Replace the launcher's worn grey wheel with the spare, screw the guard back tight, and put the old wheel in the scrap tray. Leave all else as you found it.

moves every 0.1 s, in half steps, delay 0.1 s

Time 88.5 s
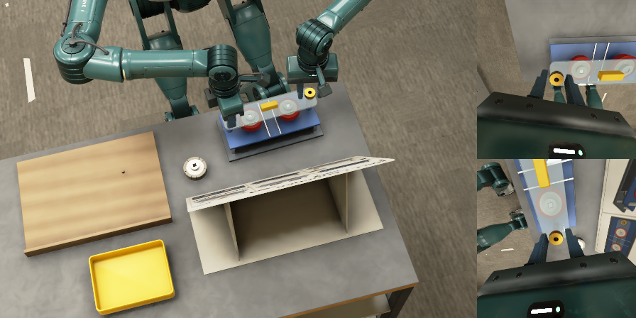C562 R475862464500600500532500405034e400806468 L523862478500600500401500487034e568810538

R500500500500416500500 L500500500500394500500
R500500500500396500500 L500500500500392500500
R500500500500392500500 L500500500500392500500e500490502
R500500500500394500500 L500500500500392500500
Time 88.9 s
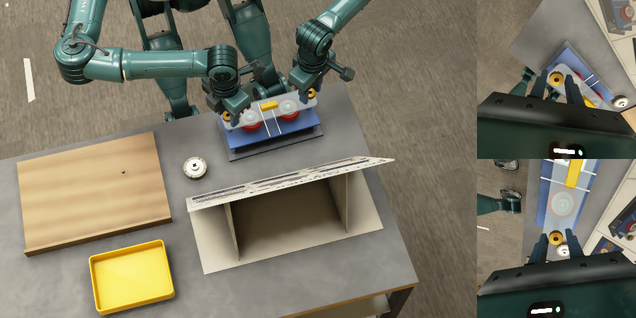C562 R475862464500600500568500426034e400807468 L523862478500600500432500427034e568810538

R498500500500394500500 L500498500500392500500
R500498500500392500500 L500498500500392500500
R500500500500392500500 L500500500500394500500
R500500500498392498500e500496500 L500500500500394500500
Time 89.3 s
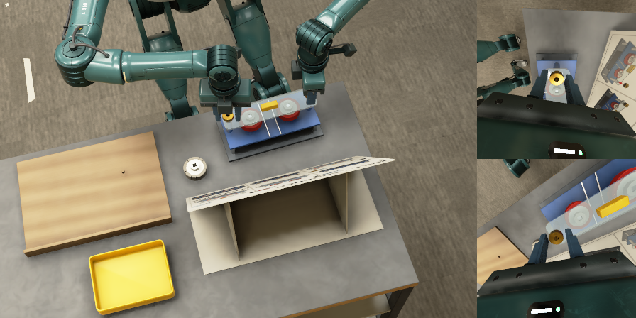C562 R475862464500600500600500507034e400809468 L522862478500600500515500401034e568808538

R500500500500392498500 L500500500500392500500
R500500500500392500500 L500500500500392500500
R500500500500394500500 L500502500500392500500
R500500500500392500500 L500500500500392500500
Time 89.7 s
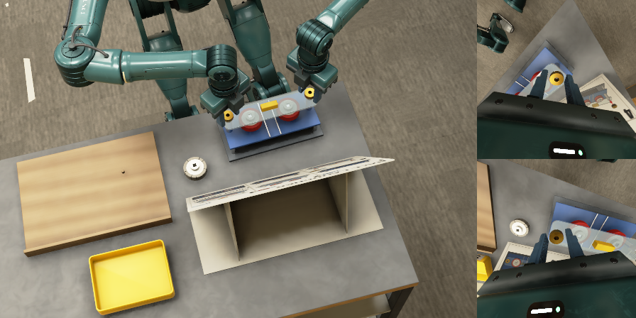C562 R475862464500600500565500576034e400809468 L522862478500600500581500441034e568807538

R500500500500392500500 L500500500500392500500
R500500500500392500500 L500500500500392498500
R500500500500392500500 L500500500500392498500
R500500500500392500500 L500500500500392500500e498486500
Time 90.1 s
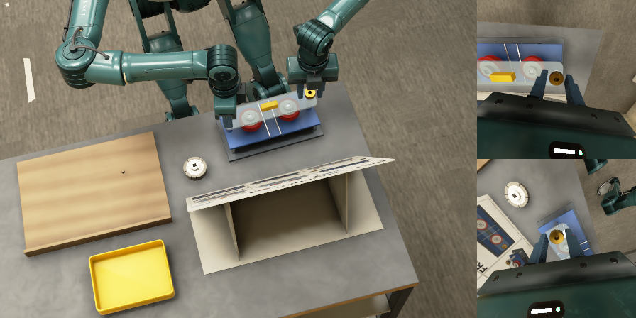C562 R475862464500600500491500600034e400810468 L522862478500600500599500517034e568807538

R500500500500392500500 L500500500500392500500
R500500500500392500500 L500500500500394500500
R500500500500392500500 L500500500500392500500
R500500500500394500500e500498500 L500500500500392500500
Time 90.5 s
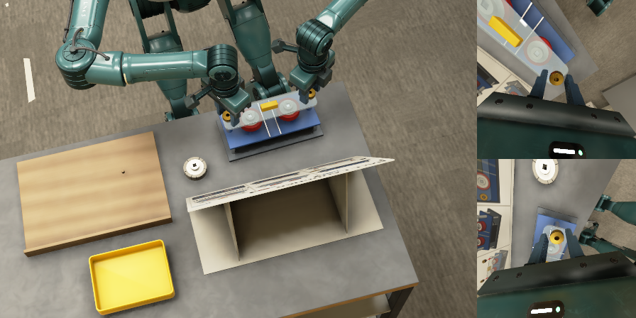C562 R475862464500600500422500563034e400811468 L522862478500600500557500582034e568805538

R500500500500394500500 L500500500500394500500
R500500500500392500500 L500500500500394500500
R500502500500392500500 L500500500500398500500
R500500500500394500500 L500498500500436500500
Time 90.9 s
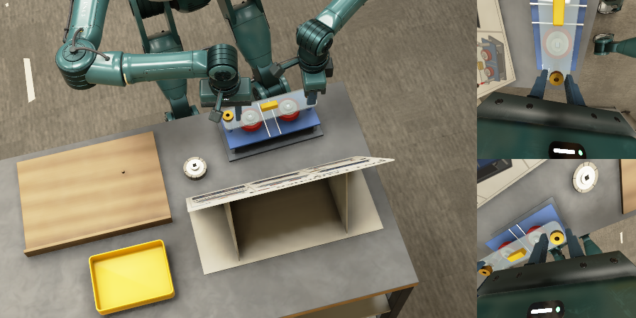C562 R475862464500600500401500488034e400811468 L522862478500600500481500598034e568804538

R500500500500392500500
R500500500500392500500
R500500500500400500486 L500502500500500500487
R500500500500436500500
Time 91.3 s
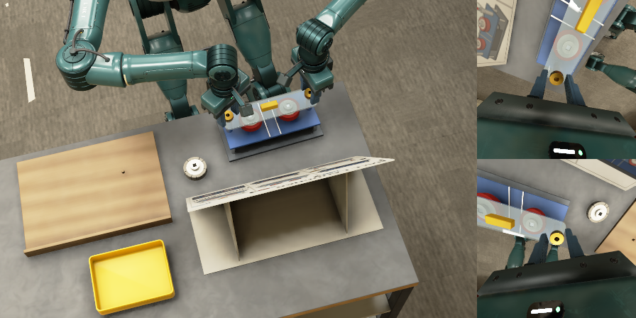C562 R475862464500600500439500421034e400812468 L523862478500600500454500589034e568804538

R500500500500476500500
R500500500500496500500
hold
hold
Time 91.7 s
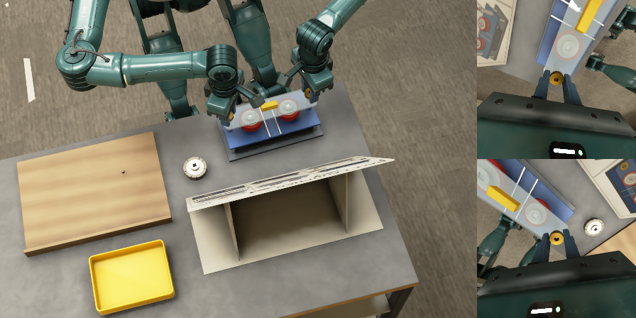C562 R475862464500600500464500407026e400812468 L522862478500600500454500589026e568804538

R500500500500546500500e502492500
R500500500500594500500
R500500500500612500500
R500500500500612500500
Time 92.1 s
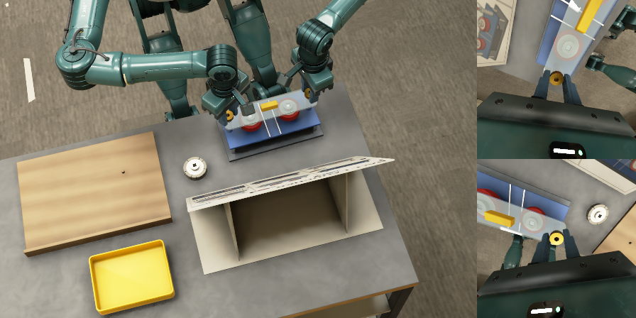C562 R475862464500600500427500431026e400811468 L522862478500600500454500589026e568804538

R500500500500612500500
R500500500500612500500 L500500500500506500500
R500500500500612500500 L500500500500546500500
R500500500500614500500e502492500 L500500500500588500500
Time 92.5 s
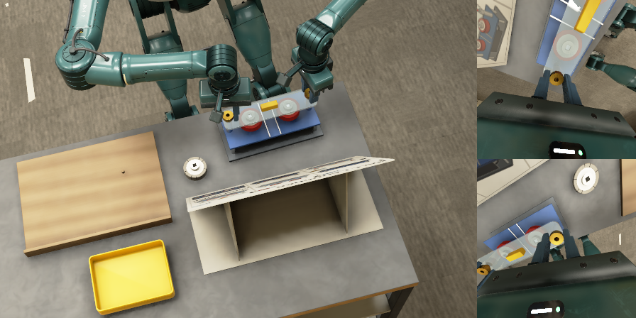C562 R474862464500600500400500507026e400811468 L522862478500600500459500591026e568804538

R502500500500614500500 L500500500500608500500
R502500500500612500500 L500500500500612500500
R502500500500612498500 L500500500500614500500
R502500500500612498500 L500500500500612500500
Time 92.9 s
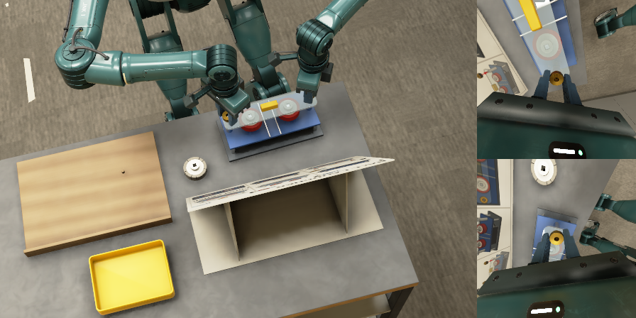C562 R474862464500600500438500579026e400810468 L522862478500600500536500593026e568805538

R502500500500614500500 L500500500500612500500e500500500
R504500500500614500500 L500500500500614500500
R504500499500614500500e502492500 L500500500500614500500
R502500498500614498500 L500500500500614500500
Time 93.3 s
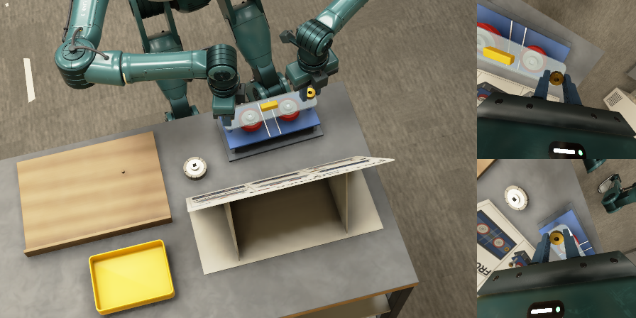C562 R474863464500600500517500599026e399810468 L522862478500600500593500536026e568806538

R502500498500614498500 L500500500500614500500
R502500498500614500500 L500500500500614500500
R502500498500614500500 L500500500500614500500
R502500496498614500500 L500500500500614500500
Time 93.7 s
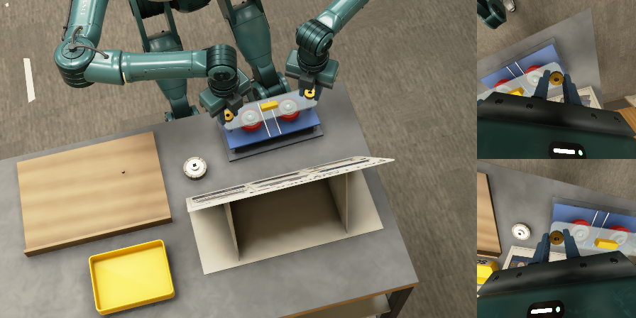C562 R474863464500600500585500553026e399809468 L522862478500600500589500454026e568808538

R502500496498612500500e504490500 L500500500500612500500
R502500496500614500500 L500500500500614500500
R500500496500614500500 L500500500500614500500e500500500
R500500496500614500500 L500500500500614500500
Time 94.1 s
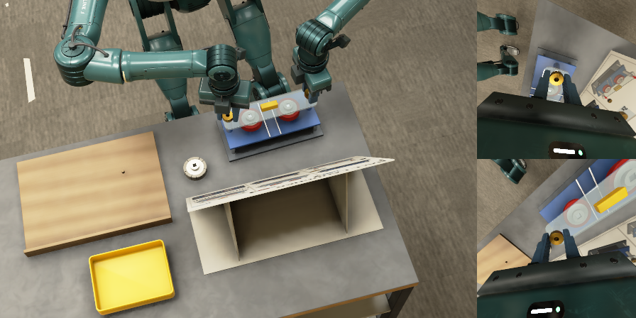C562 R475863464500600501599500484026e399808468 L522862478500600500537500407026e568809538

R500500496500614500500 L500500500500614500500
R500500498500608502500 L500500500500612500500
R500500498500584502500 L500500500500612500500
R500500498500554500500 L500500500500612500500
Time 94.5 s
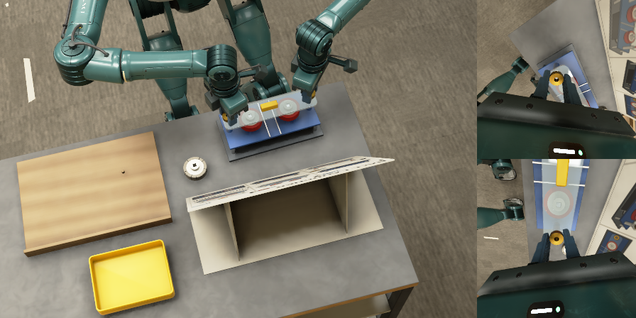C562 R475863464500600500548500413026e399808468 L523862478500600500446500416026e568809538

R500500498500528500500 L500502500502614500500
L500502500502614500500e500500500
L500500500500612500500
L500500500500608500500
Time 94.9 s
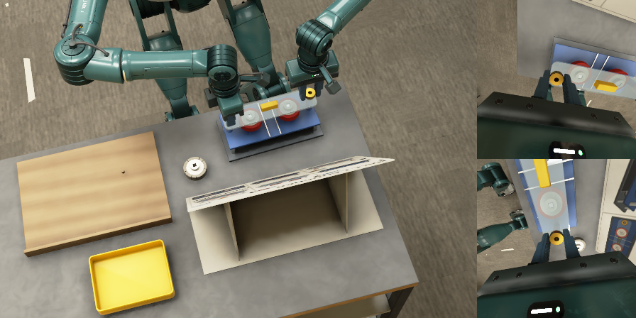C562 R475863464500600500532500405026e400807468 L523863478500600500401500484026e568810538

L500500500500584500500
R498500498500500500514 L500500500500554500515
R498500498500500500508 L500500500500526500509
R500500500
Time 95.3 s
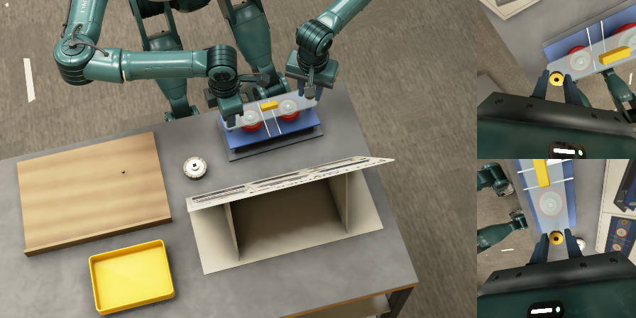C562 R475863464500600500532500405035e399807468 L523863478500600500407500537034e568811538

hold
hold
hold
L500500500500456500500
L500500500500412500500
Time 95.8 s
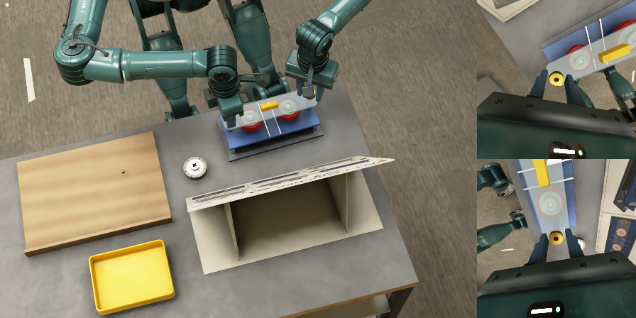C562 R475863464500600500532500405034e399807468 L523863478500600500407500538035e568811538

L500500500500394500500e500494500
R500500500500492500500 L500500500500392500500
R500500500500454500500 L500500500500392500500
R500502500500416500500 L500502500500392500500
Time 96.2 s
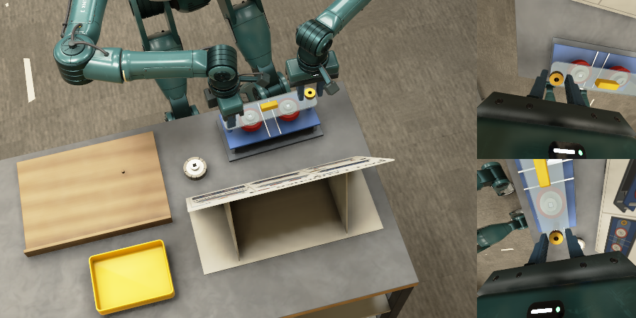C562 R475863464500600500534500406034e399807468 L523862478500600500405500469035e568810538

R500500500498398500500 L500500500500392500500e498490500
R500500500498392500500e502504500 L500500500500392500500
R500498500500390500500 L500498500500392500500
R500498498500390500500 L500498500500390500500
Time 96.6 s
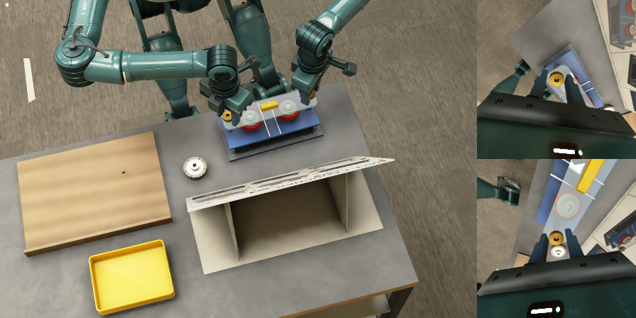C562 R475863464500600500586500449034e399809468 L523863478500600500456500410035e568809538

R500502500500394500500 L500502500500392500500
R500500500500394500500 L500500500500394500500
R500500500500392500500 L500500500500394500500
R500500500500392500500 L500500500500392500500
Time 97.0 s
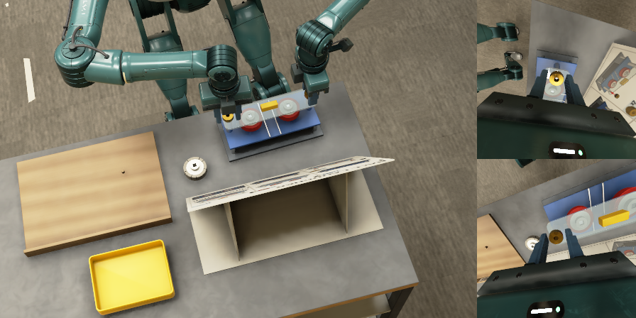C562 R475863464500600500596500526034e399809468 L522863478500600500534501406035e568808538

R500500500500392500500e500500500 L500500500500392500500
R500500500500392500500 L502500500500392498500
R500500500500394500500 L502500500500392498500
R500502500500392500500 L500500500500392500500
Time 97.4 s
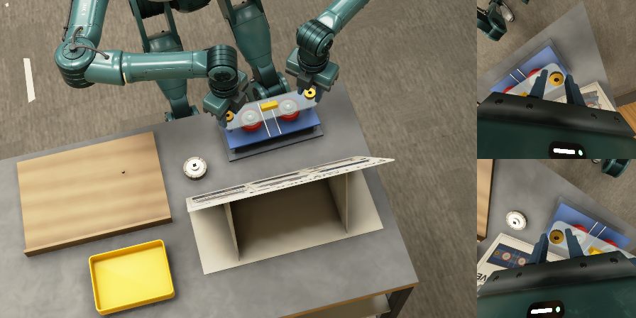C562 R475863464500600500548500588034e400810468 L522863478500600500591500458035e568807538

R500500500500392500500 L500500500500394500500
R500500500500392500500 L500500500500394500500
R500500500500394500500 L498500500500392500500
R500500500500394500500e498496500 L500500500500392500500e498488500
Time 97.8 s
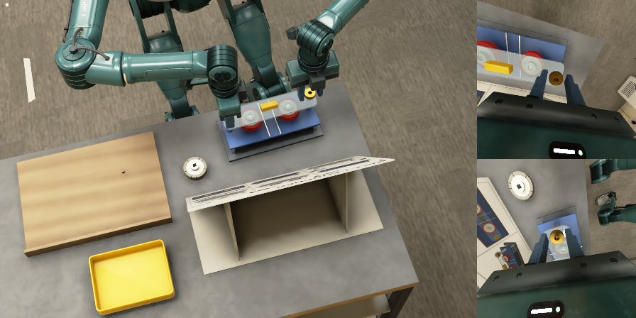C562 R474863464500600500471500596034e400811468 L522863478500600500593500536035e568807538

R500500500500392500500 L500500500500392500500
R500500500500392500500 L500498500500392500500
R500500500500392500500 L500500500500392500500
R500500500500392500500 L500500500500392500500
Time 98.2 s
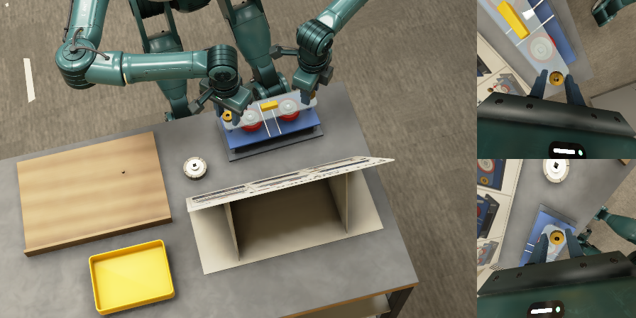C562 R475863464500600500412500547034e400811468 L522863478500600500540500592035e568805538

R500500500500392500500 L500500500502392500500
R500500500500392500500 L500500500502398500500
R500500500500392500500 L500500500500436500500
R500500500500392500500 L500500500500476500500
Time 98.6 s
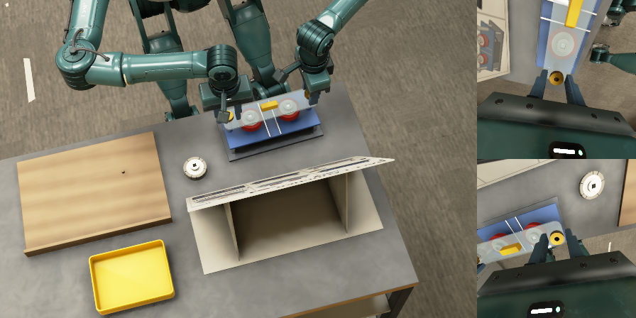C562 R475863464500600500405500470034e400812468 L523863478500600500464499593035e568805538

R500500500500392500500
R500500500500400500487 L500500500500500500486
R500500500500436500500e502492500
R500500500500474500500
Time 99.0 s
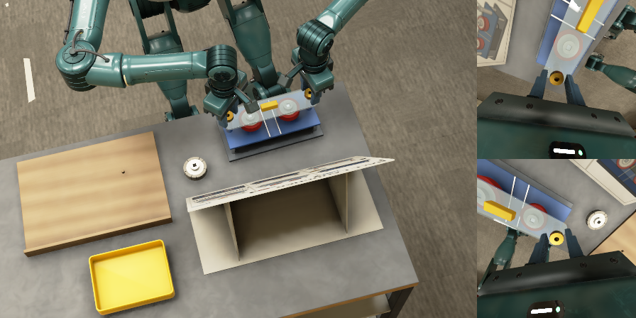C562 R475863464501600500453501412029e400812468 L523863478500600500454500589035e568804538

hold
hold
hold
hold
R500500498500546500500
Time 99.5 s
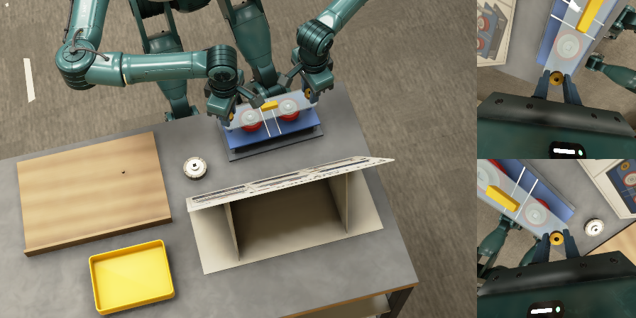C562 R475863464501600500464501407026e399811468 L523863478500600500454500589026e568805538

R498500498500594500500
R500500500500612500500
R500500500500614500500
R500500500500612500500
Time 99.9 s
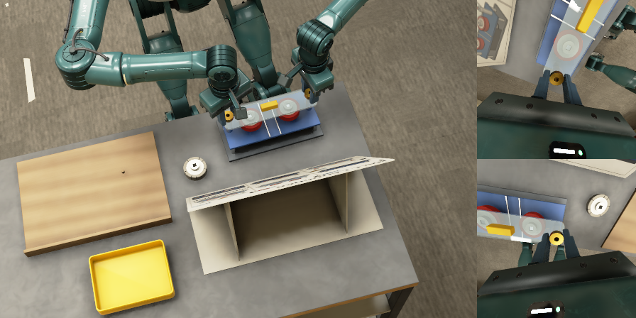C562 R475863464501600500415501447026e399811468 L523863478500600500454500589026e568805538

R500500500500612500500 L500500500500508500500
R500500500500614500500 L500500500500546500500
R500500500500612500500 L500500500500588500500e498500498
R502500500500612500500 L498500500500608500500
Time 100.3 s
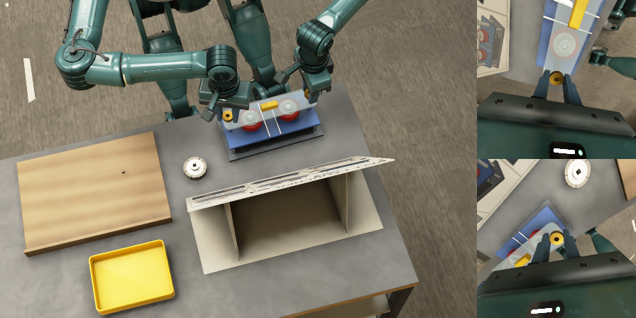C562 R474863464500600500404501528026e399811468 L523863478500600500475500597026e568805538

R502500500500614500500e502492500 L498500500500612500500
R502500500500612500500 L500500500500612500500
R502500500500612498500 L500500500500614500500
R502500500500614498500 L500500500500614500500
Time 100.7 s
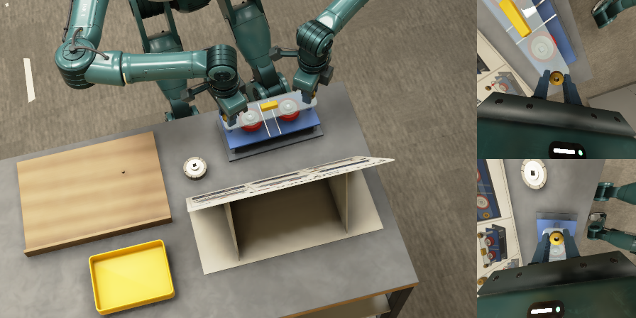C562 R474863464500600500456500590026e399810468 L522863478500600500555500584026e568806538

R502500498500614500500 L500500502500612500500
R504500499500614500500 L500500502500614500500
R504500499500614500500e500492500 L500500502500614502500e500500500
R502500498500614498500 L500500502500614502500
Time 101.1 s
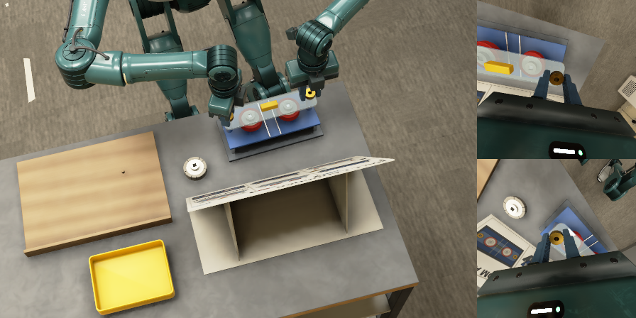C562 R474863464500600500537500593026e400810468 L522863478500600500599500516026e568807538

R502500498498612500500 L500500502500614500500
R502500498500612500500 L500500502500612500500
R502500498500614500500 L500500500500614500500
R502500498500612500500 L502500500500612500500
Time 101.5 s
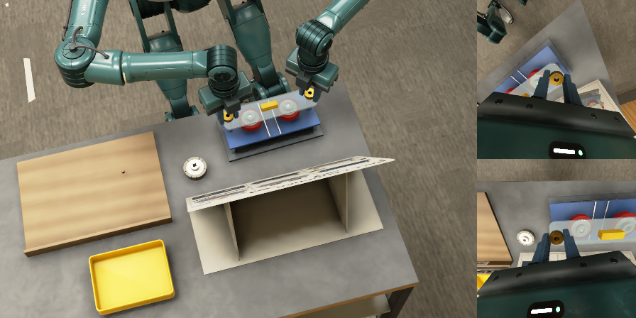C562 R474863464500600500594500535025e400809468 L522863478500600500578500437026e568808538

R502500498498612500500 L502500500500612500500
R500500498498614500500e502492500 L502500500500612500500
R500500498500614500500 L502500500500612500500
R500500498500614500500 L502500500500614500500
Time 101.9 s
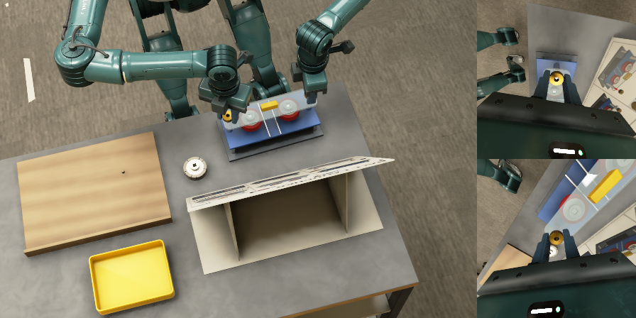C562 R475863464500600500589500454025e399809468 L522863478500600500506500400026e568809538

R500500498500608500500 L500500500500612500500
R500500498500584500500 L502500500500614500500e500498500
R500500498500554500500 L502500500500614500500
R500500498500526500500 L502500500500612500500
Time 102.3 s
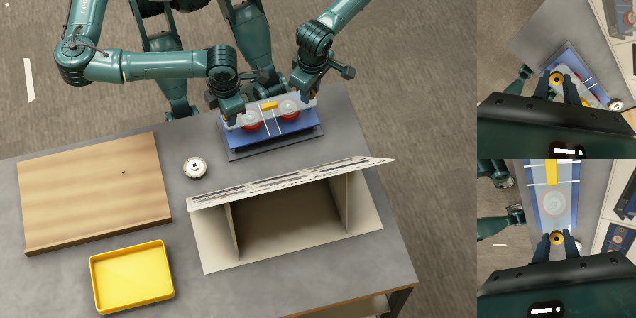C562 R475863464500600500539500408025e399808468 L522863478500600500429500429026e568810538

L500500498500612500500
L500500498500612500500
L500500498500608500500
L500500498500584500500
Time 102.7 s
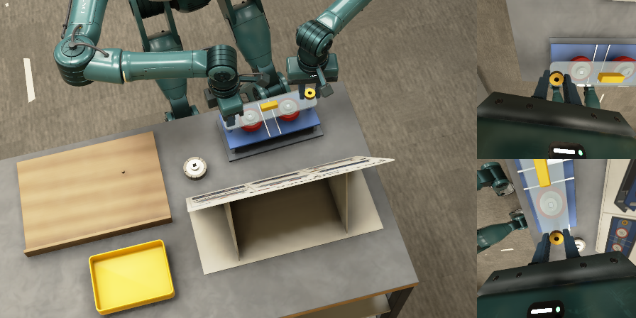C562 R475863464500600500532500405025e399808468 L523863478500600500400500493026e568810538

R500500498500500500515 L500500498500556500515
R500500498500500500509 L500500500500528500508
hold
hold
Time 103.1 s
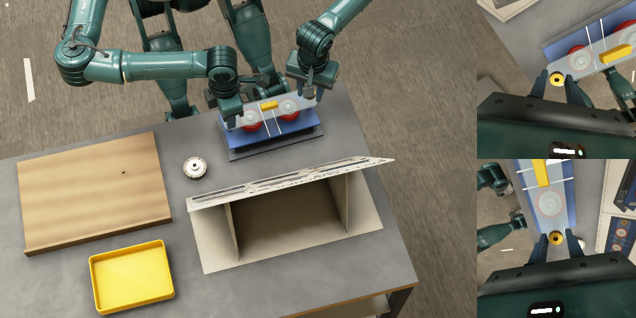C562 R475863464500600500532500405034e399808468 L523863478500600500408500538034e568811538

hold
hold
L500500500500456500500
L500500500500412500500e500494500
L500500500500392500500
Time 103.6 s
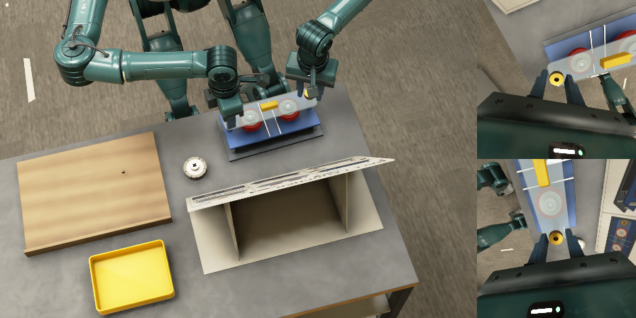C562 R475863464500600500532500405034e399808468 L523863478500600500404500527034e568811538

R500500500500492500500 L500500500500392500500
R500502500500456500500 L500502500500392500500
R500500500500416500500 L500500500500392500500
R500500502500396500500 L500498500500392500500e498490500
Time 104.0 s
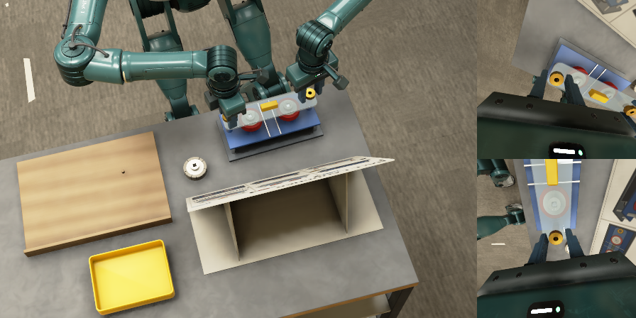C562 R475863464500600500552500415034e399808468 L523863478500600500419500441034e568810538

R500500500500394500500e502502500 L500498500500394500500
R500500500500394500500 L500498498500394500500
R502498500498392500500 L500498500500392500500
R500502502500392500500 L500504500500392500500
